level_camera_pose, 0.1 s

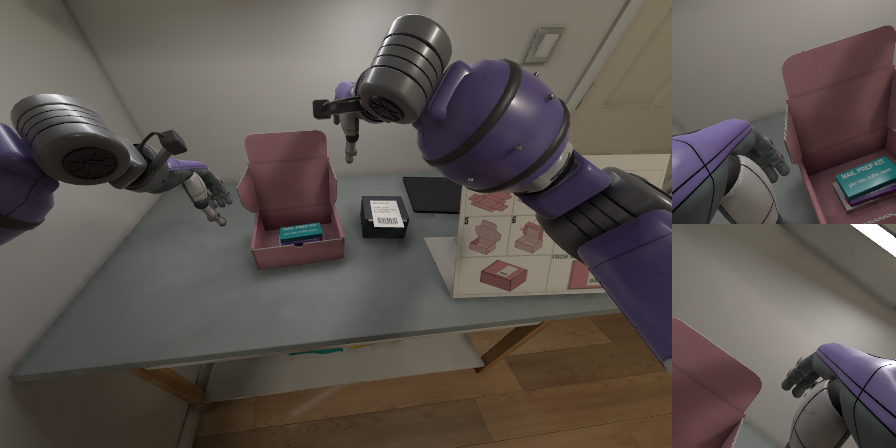R 17 161 442, -9 89 45, -18 -46 87, 80, tips 15 -1 124, 21 94 125, 4 95 125, -12 95 122. L -225 271 353, 30 95 7, 24 0 -97, 50, tips 15 -15 124, 21 -80 126, 4 -81 125, -13 -81 122. Base. Head -9 41. Camera 1236, 0 66 75, 100 0 0
R504540360491589545482454587080t500500500i500500500m500500500r500500500 L444568338530595507524500403050t500500500i500500500m500500500r500500500 B500500500 E500500

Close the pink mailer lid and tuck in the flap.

R493543369490582557484442580080 L445581342539592508525497403051t500502500i501500500m500501500
